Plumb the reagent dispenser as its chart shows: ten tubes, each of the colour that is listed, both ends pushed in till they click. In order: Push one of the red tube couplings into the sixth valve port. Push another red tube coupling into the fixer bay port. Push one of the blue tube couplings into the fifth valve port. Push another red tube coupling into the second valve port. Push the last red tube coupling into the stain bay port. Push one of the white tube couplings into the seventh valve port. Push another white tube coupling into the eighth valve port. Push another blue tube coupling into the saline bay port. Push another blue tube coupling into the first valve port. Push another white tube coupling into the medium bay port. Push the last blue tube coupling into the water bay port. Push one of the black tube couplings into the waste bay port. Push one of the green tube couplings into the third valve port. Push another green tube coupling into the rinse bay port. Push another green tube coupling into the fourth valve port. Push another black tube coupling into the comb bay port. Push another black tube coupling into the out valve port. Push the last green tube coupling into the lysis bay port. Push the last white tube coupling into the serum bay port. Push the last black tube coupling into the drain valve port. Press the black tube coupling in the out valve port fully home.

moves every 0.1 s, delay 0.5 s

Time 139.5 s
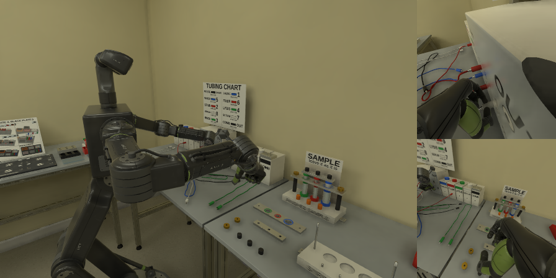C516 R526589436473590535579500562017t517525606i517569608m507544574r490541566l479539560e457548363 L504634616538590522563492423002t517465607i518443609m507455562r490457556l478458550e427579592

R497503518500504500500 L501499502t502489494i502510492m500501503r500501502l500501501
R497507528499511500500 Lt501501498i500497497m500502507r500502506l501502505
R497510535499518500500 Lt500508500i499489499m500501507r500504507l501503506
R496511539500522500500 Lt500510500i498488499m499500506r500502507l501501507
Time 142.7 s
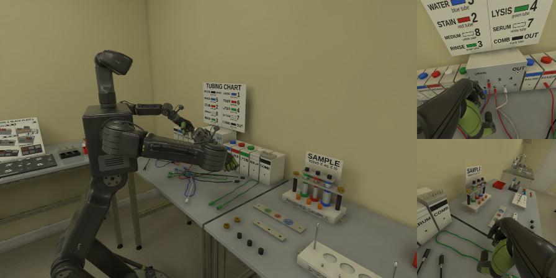C516 R523609509529590533575500434017t517525606i517569608m507544574r490541566l479539560e500565435 L466593610531590469436496423017t517475606i517430608m506457574r490459566l479461560e357551612

L489495499501522499500
L490496498500522499500
L490497498500522499500
L490497499500522499500
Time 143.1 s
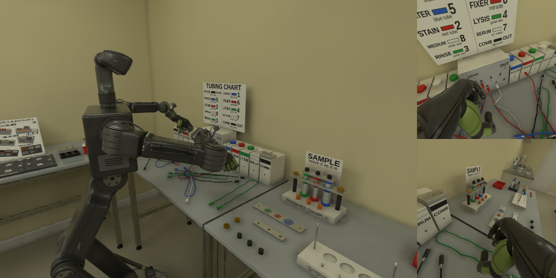C516 R523609509529590533575500434017t517525606i517569608m507544574r490541566l479539560e500565435 L461591610521590461415497447017t517475606i517430608m506457574r490459566l479461560e353549611

L491498499501522500500
L493498498501521500500
L495498498500519499500
L497498498500514499500
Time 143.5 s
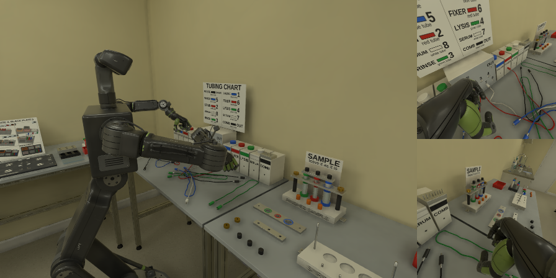C516 R523609509529590533575500434017t517525606i517569608m507544574r490541566l479539560e500565435 L456590610509590457403499477017t517475606i517430608m506457574r490459566l479461560e354549611

L498499498500509500500
L499499498500505500500
hold
hold
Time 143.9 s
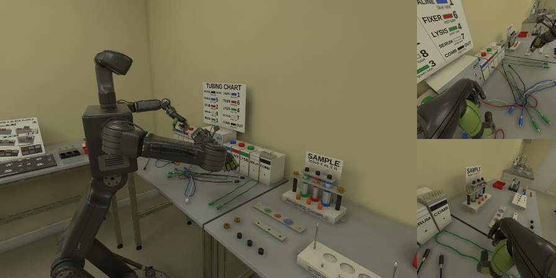C516 R523609509529590533575500434017t517525606i517569608m507544574r490541566l479539560e500565435 L452589610496590457400500509017t517475606i517430608m506457574r490459566l479461560e359552613

hold
hold
hold
R500499497 L500498498
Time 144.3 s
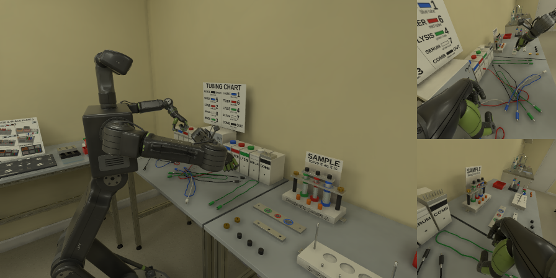C516 R523609509529590533575500434017t517525606i517569608m507544574r490541566l479539560e500565435 L452589610492590457402501521017t517475606i517430608m506457574r490459566l479461560e362553613

L500498497
R500499498
hold
L499499499
hold
B500504502
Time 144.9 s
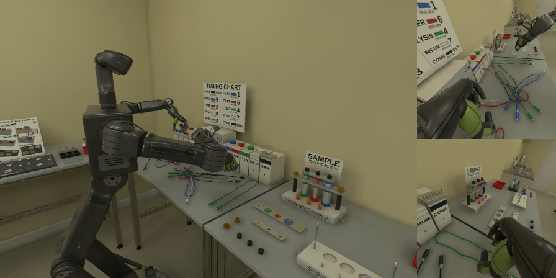C516 R523609509529590533575500433017t517525606i517569608m507544574r490541566l479539560e500565434 L452589610491590457402501521017t517475606i517430608m506457574r490459566l479461560e362553613

B501510507
B502517512
B502524517
B502531522
B502537527
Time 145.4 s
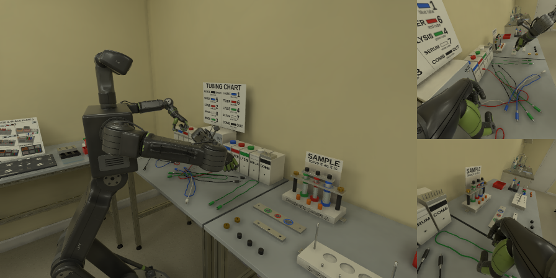C516 R523609509529590533575500434017t517525606i517569608m507544574r490541566l479539560e500565435 L451589610492590457402501521017t517475606i517430608m506457574r490459566l479461560e361553614

L498499501500500500500 B503543530
B503548533
B503552536
B503554539
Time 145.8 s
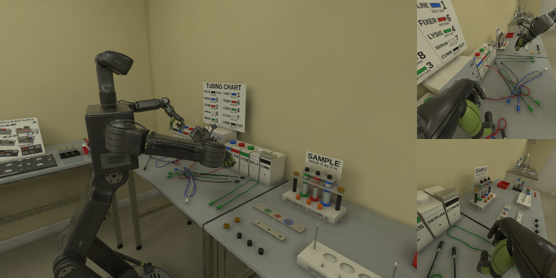C516 R519609525527590535578501437017t517525606i517569608m507544574r490541566l479539560e499565450 L442589622493590457401500516017t517475606i517430608m506457574r490459566l479461560e352553621

R499499499 B503557541
L499499498 B503559542
B503560542
B503559542
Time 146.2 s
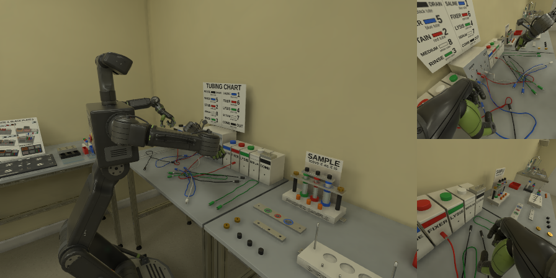C516 R506609557524590537584500446017t517525606i517569608m507544574r490541566l479539560e494565480 L420589646498590456400500506017t517475606i517430608m506457574r490459566l479461560e331553636

B503558541
B503556540
R500499497500500500500 B503554538
R500499498 B503550535
